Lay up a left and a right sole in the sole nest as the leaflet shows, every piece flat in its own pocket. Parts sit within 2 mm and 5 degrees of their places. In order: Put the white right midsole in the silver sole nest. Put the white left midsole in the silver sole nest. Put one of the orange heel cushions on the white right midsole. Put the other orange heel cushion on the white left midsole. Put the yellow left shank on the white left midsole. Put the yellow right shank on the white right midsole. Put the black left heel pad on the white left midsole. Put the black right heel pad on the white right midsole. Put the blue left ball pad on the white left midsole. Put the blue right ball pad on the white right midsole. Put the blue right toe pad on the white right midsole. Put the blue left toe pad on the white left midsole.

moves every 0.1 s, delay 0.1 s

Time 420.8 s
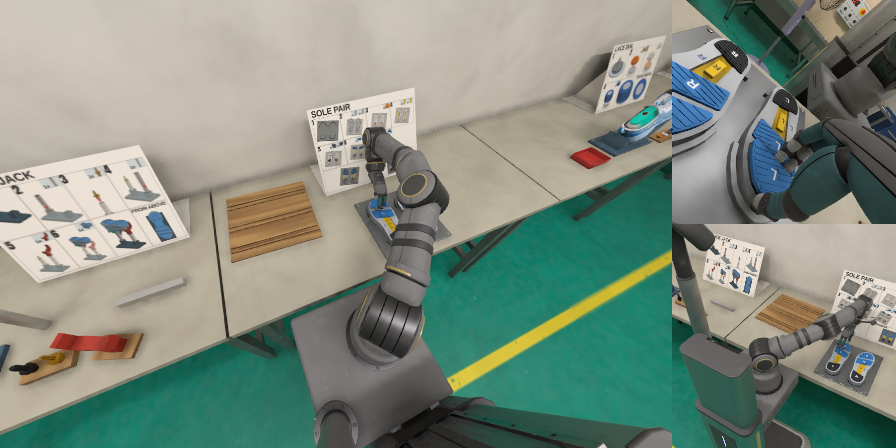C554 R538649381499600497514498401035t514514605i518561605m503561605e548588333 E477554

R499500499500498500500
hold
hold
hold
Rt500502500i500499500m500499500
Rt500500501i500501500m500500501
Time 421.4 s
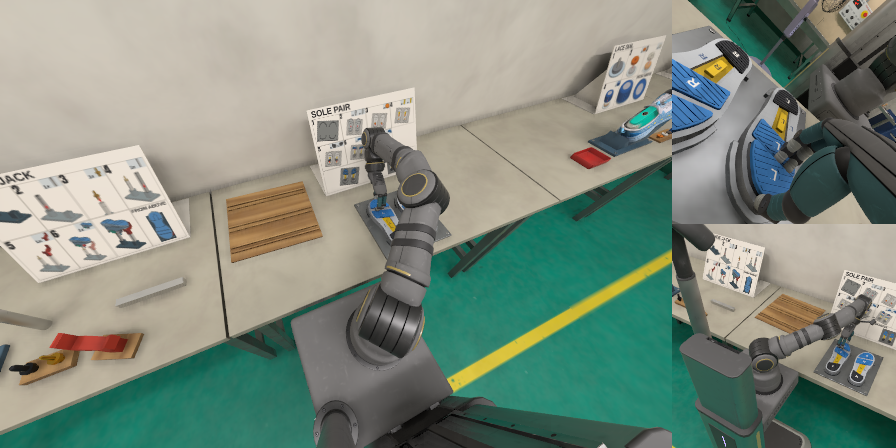C554 R538649381499600497516498401035t513514604i518561605m503561606e548588333 E477554

Rt500499500m500501500
Rt500498500i500502500m500502500
Rt500498499i500503500m500503499
Rt500497500i500503500m500504500
Rt500499500i500504500
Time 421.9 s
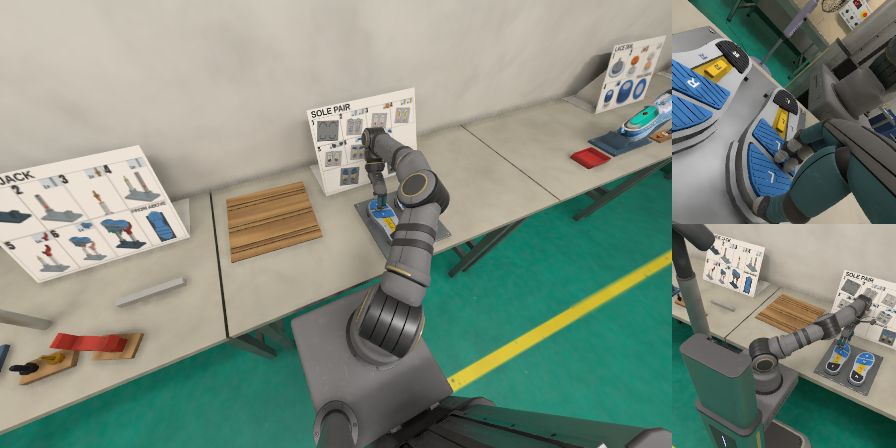C554 R538649381499600497516498401041t513511604i518563605m503564605e548588333 E477554

Ri500504500m500502500
Ri500504500
hold
hold
Ri500504500
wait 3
R495499499497500499500i501505501e490500503
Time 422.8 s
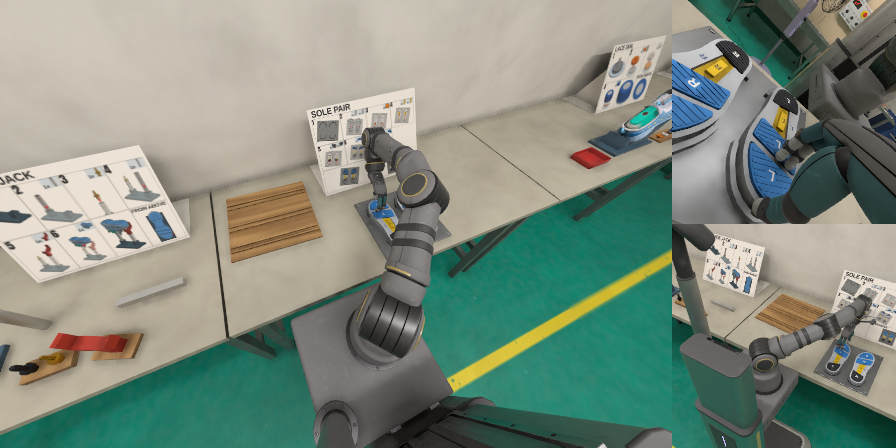C554 R538649381499600497516498401043t513510604i518565605m503566605e548588333 E477554

R491498498495500499500
R486498495495500499500e485498503
R486499492
R490499493m500502500
Ri499499499
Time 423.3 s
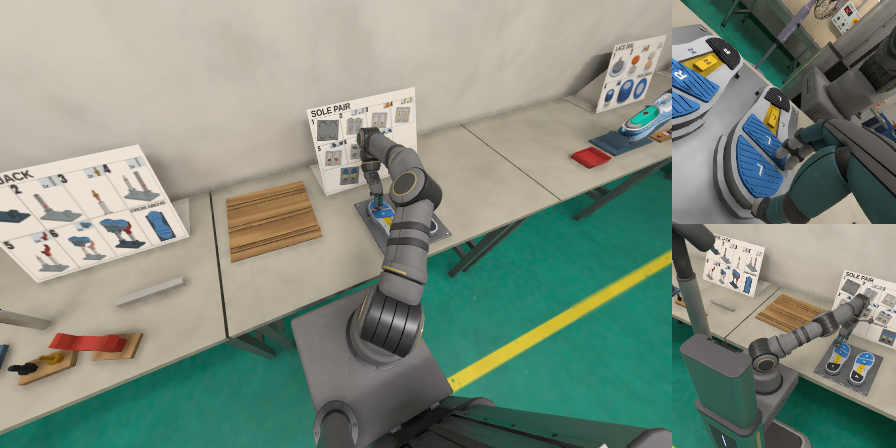C555 R532652379500600492515492401045t513510604i519570606m503566605e541589333 E477554

hold
Rt500501500
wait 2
R501500498
R502500497
R504500497
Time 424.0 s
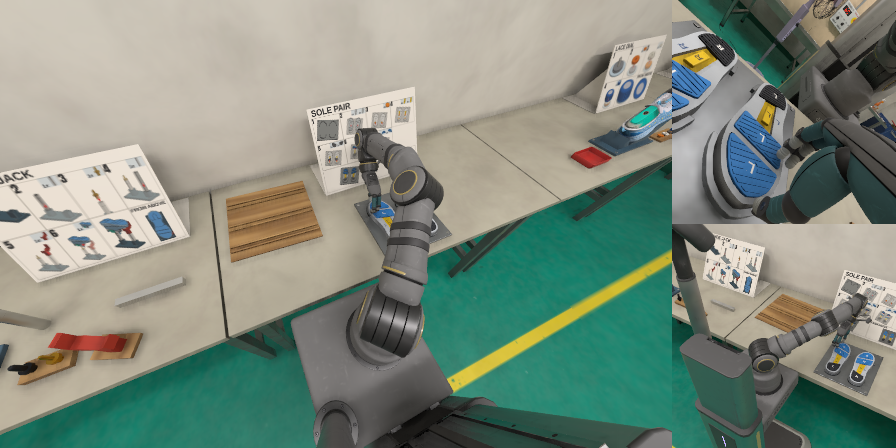C555 R531651378500600492515492401044t513511604i518568605m503568605e542588333 E477554

R504499497
hold
hold
hold
R499489499
R499477498501501500500t500497500i500502500m500503500
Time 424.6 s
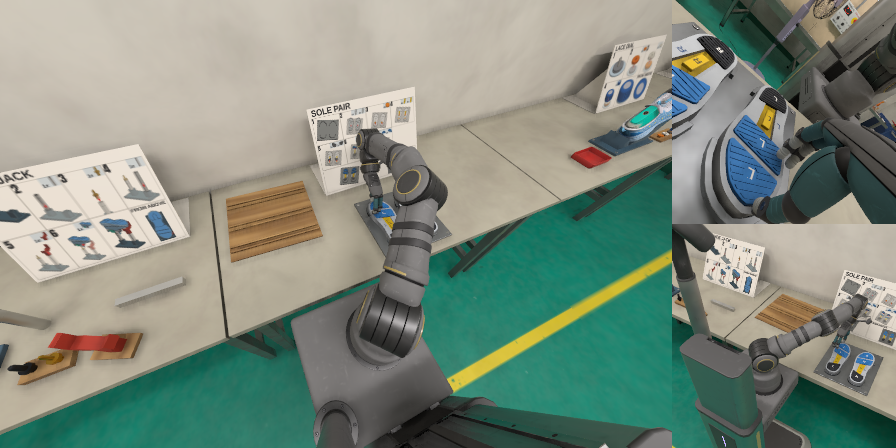C555 R532651377500600492515492401044t513511604i518568605m503568605e543587332 E477554

R499462492504503500500t500492500i500508500m500508500
R500454486506505500500t500497500i500502500m500502500
R501451480506506501500t500494500i500505500m500505500
R502453478504507501500t500498500i500502500m501502500
R502462481502506501500t500492500i500508500m500508500
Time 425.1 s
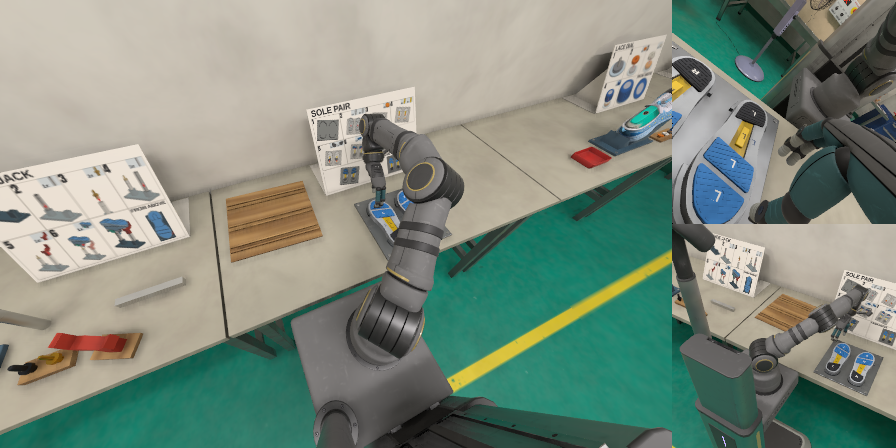C555 R532634372500600499509499400056t513505605i518574605m503574605e546573322 E477554

R501472486t500488500i500511500m500512500
R501485492500502500500t500487499i500511500m500514500
Ri500508499
Rt500496499
hold
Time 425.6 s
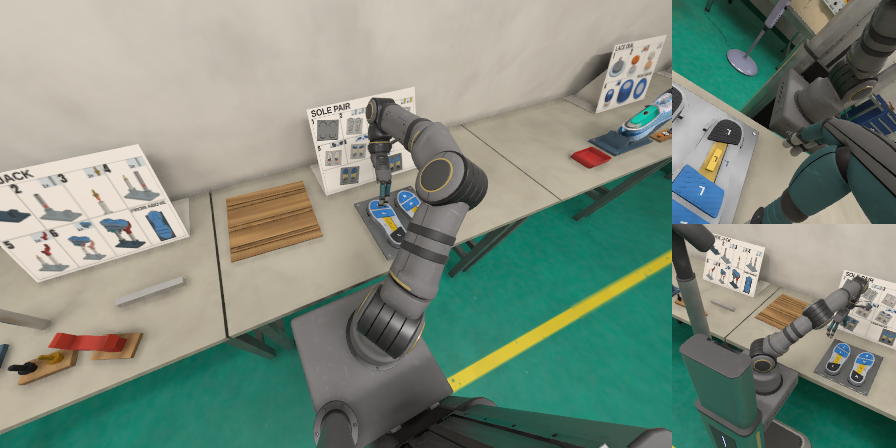C555 R533624368499600501504501400081t513490604i518588605m503589606e546568318 E477554

hold
R504502498499504500500
R509505495499509500500
R516510491500514500500
R519512488500518500500
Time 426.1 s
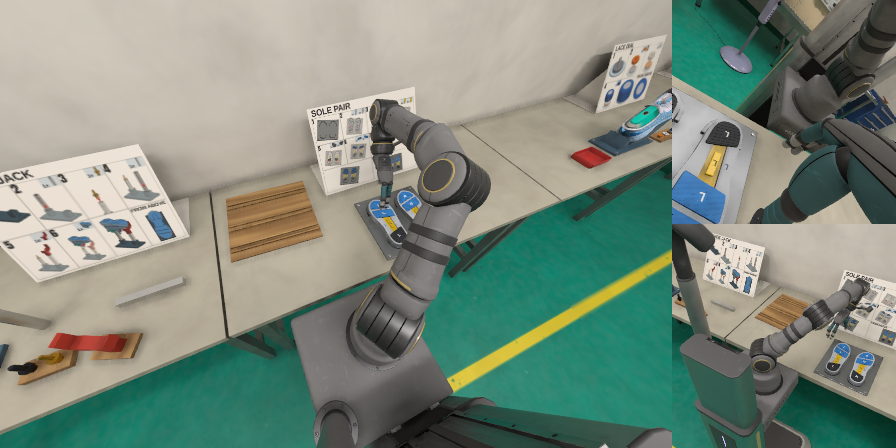C555 R535626366499600500495500400081t513490603i518587605m503590605e548567316 E477554

R521513487500520500500
R522513487500520500500
R522514486500520500500
R522514485500520500500
R522514485499521500500
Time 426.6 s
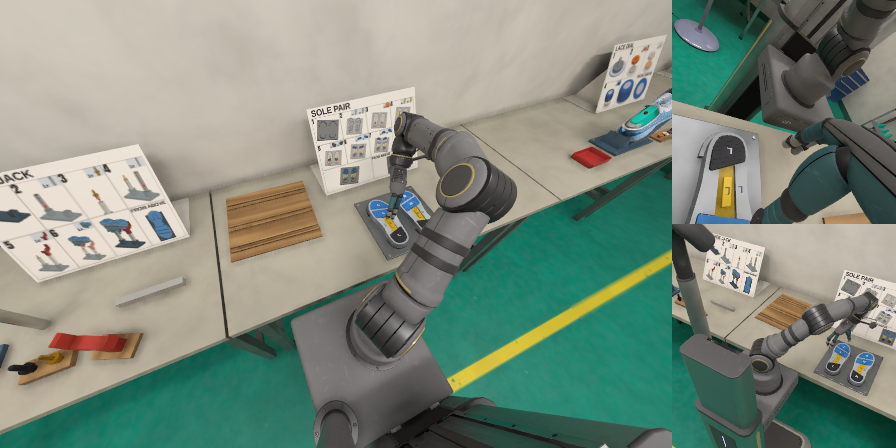C555 R545632360500600501465500406081t513490603i518587605m503590605e554565310 E477554

R522513485499520500500
R523513485500520500500
R523513484500520500500
R525512483500521500500
R525512483500520500500
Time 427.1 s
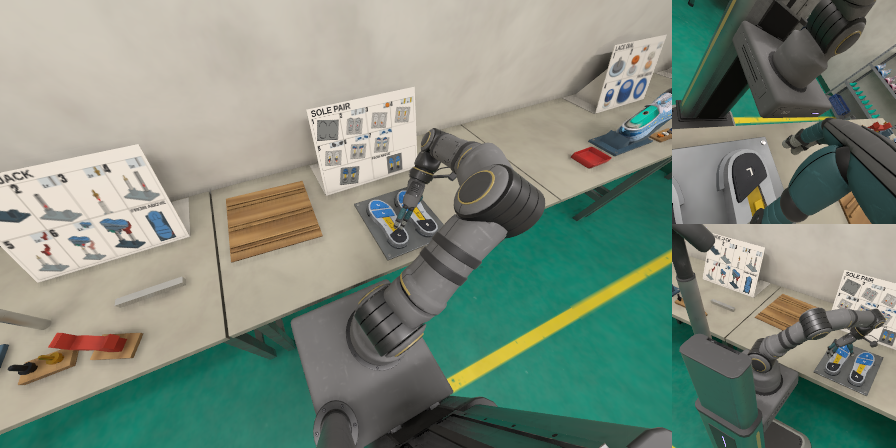C555 R555638352500600500438500422081t513490603i518587605m503590605e558564303 E477554

R525512482500520500500
R524514481500520500500e511499482
R522517482500520500500
R519519484500520500500
R513520489500516500500
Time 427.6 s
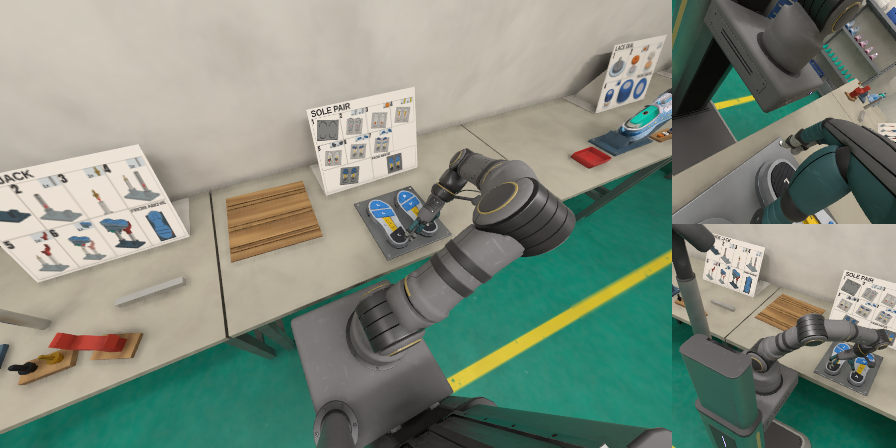C555 R566645344500600501417500444081t513490603i518587605m503590605e563563296 E477554

R509519493500512500500
R504513497
hold
hold
hold
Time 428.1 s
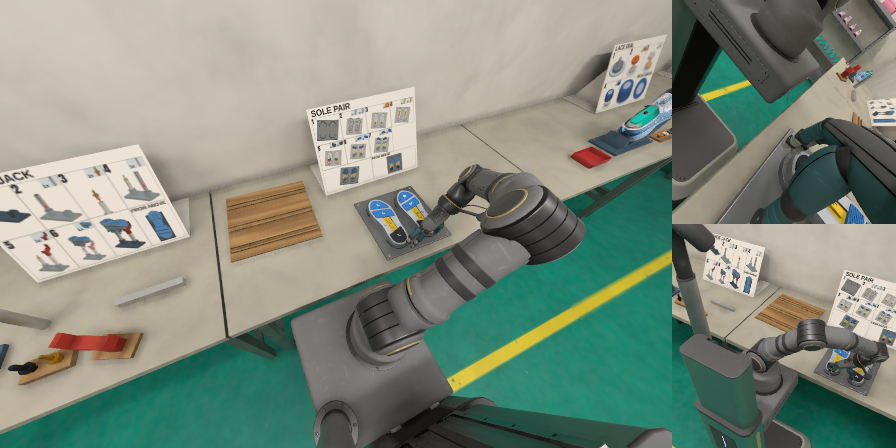C555 R568650342500600501412500453081t513490603i518587605m503590605e565564294 E477554

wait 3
R499500500
hold
hold
R499499501
hold
hold
R500501501
R500504501
R499506501
R499506500
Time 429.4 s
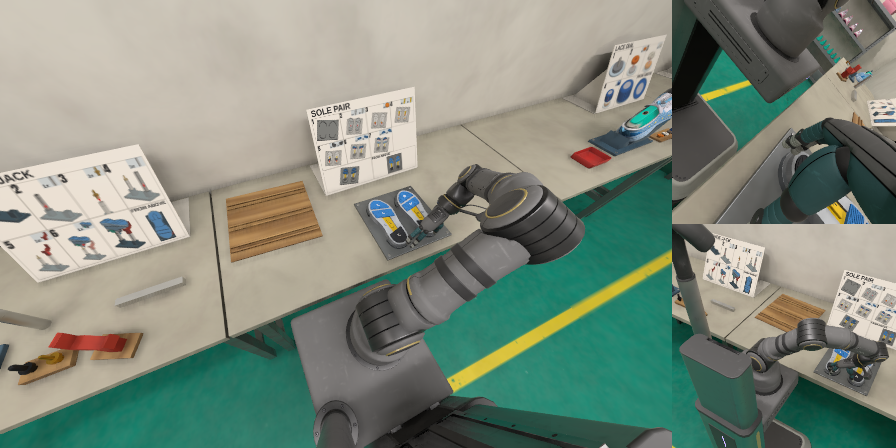C555 R568651342499600501412500453081t513490603i518587605m503590605e565565295 E477554

R499506500
R499506501
R499507501
R499505502
R499502503
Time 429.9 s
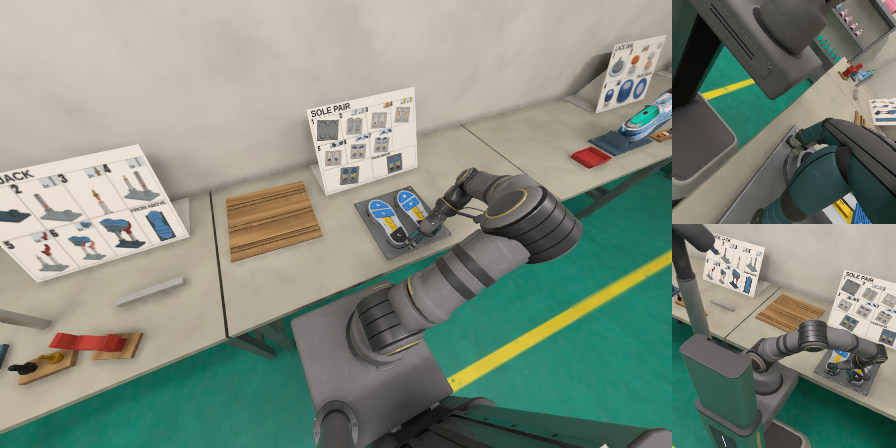C555 R567654343499600501412500453081t513490603i518587605m503590605e566566296 E477554

R499500504
R498499504
hold
hold
hold
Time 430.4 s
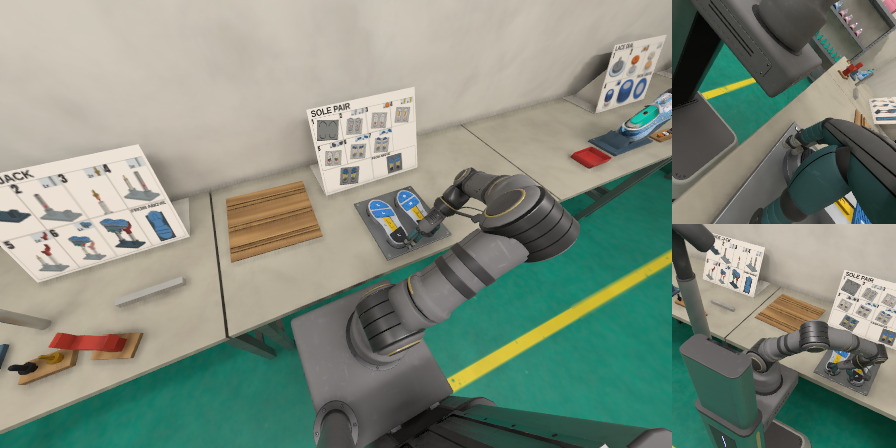C555 R567654344500600501411500453081t514490603i518587605m504590605e566566296 E477554

R501490499
R500480497
R493468498
R483463499
R471463502
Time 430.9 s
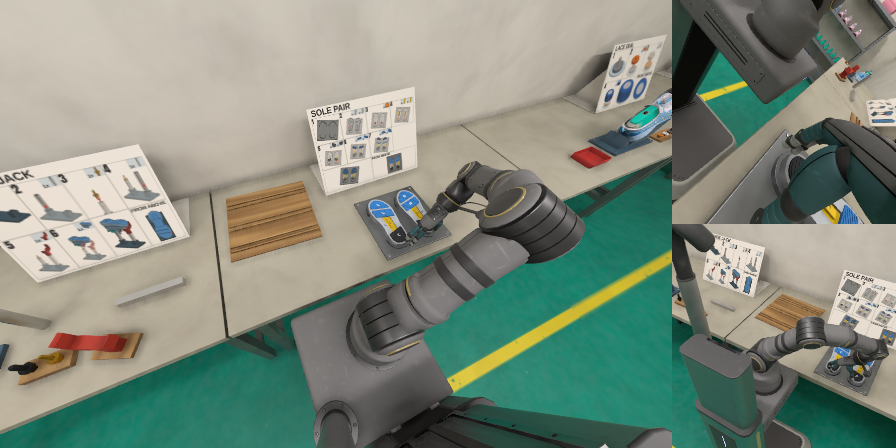C555 R565645343500600501412500453081t513490603i518587605m504590605e562562294 E477554

R461467502500500499500
R455472502
R452475501
R451478500500499501500
R450480499
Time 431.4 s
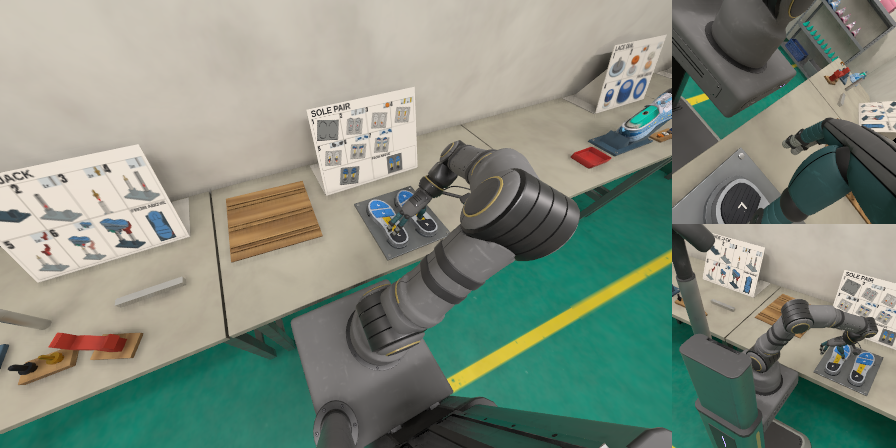C555 R546632343501600501412502453081t513490603i518587605m503590605e548552290 E477554

R449483498499498501500
R449485498
R449488497499498501500
R449490497500497501500
R450493497
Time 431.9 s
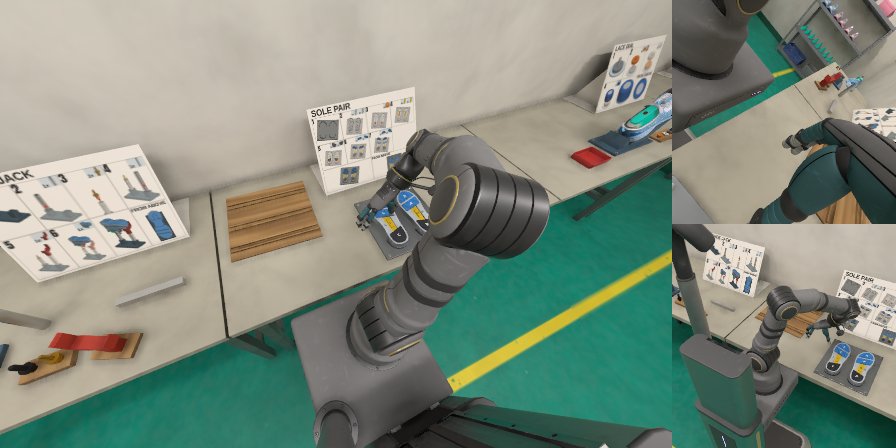C555 R523626342501600501413501451081t513490603i518587605m503590605e535548287 E477554

R451495498500497500500
R460497498500498500500
R470498499
R484499499500499501500
R493499500
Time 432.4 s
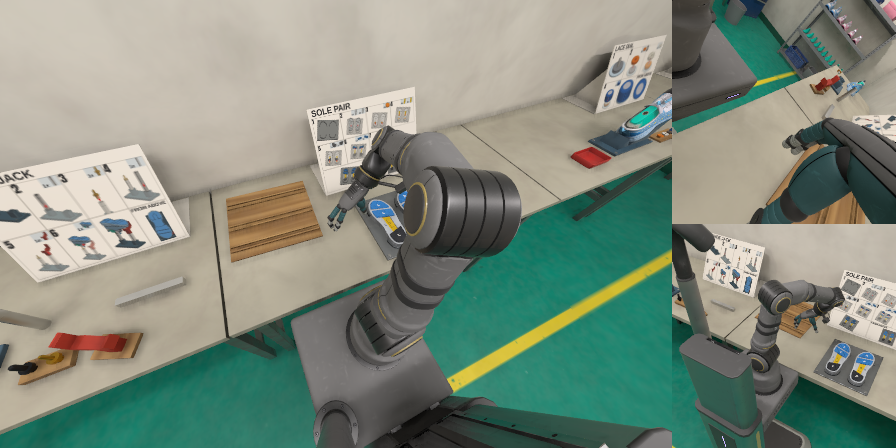C555 R507624341501600501415501448081t513490603i518587605m503590605e529547286 E477554

hold
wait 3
R501500501
hold
hold
hold
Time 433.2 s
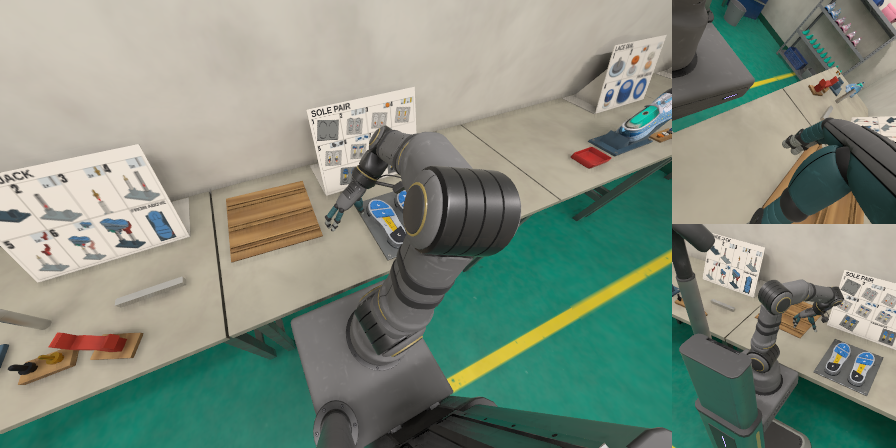C555 R507624341500600501415500448081t513490603i518587605m503590605e529547286 E477554

hold
hold
hold
hold
hold
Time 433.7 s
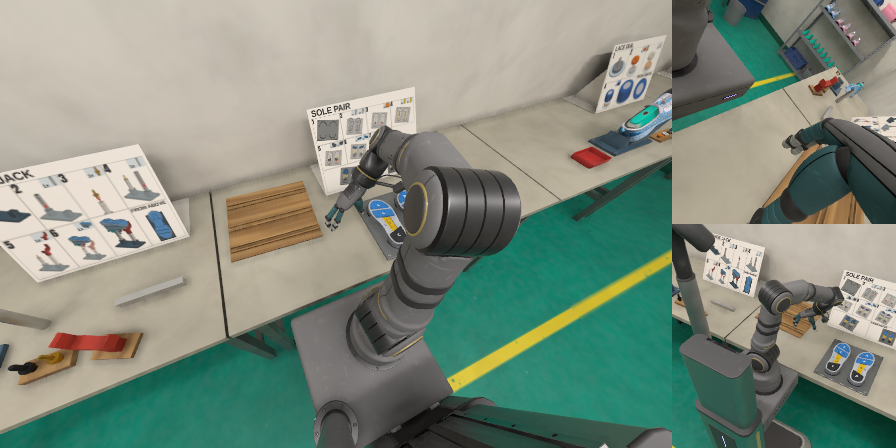C555 R507624341500600501415500447081t513490603i518587605m503590605e529547286 E477554

hold
hold
hold
hold
hold
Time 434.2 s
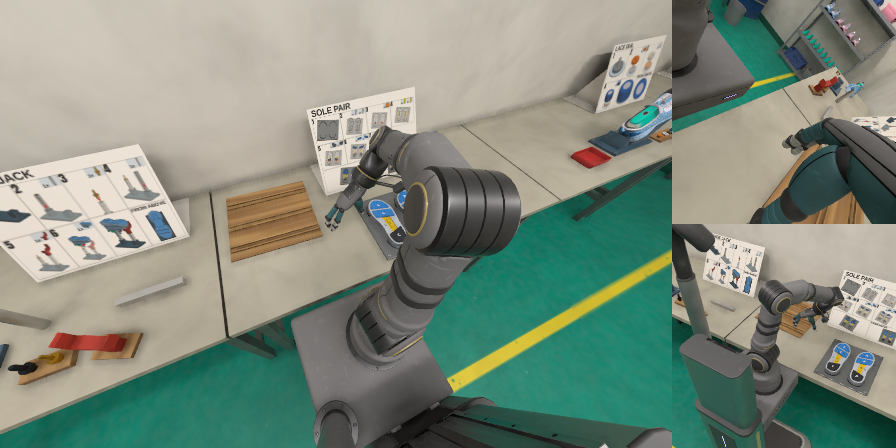C555 R507624341500600501415500447081t513490603i518587605m503590605e529547286 E477554

done
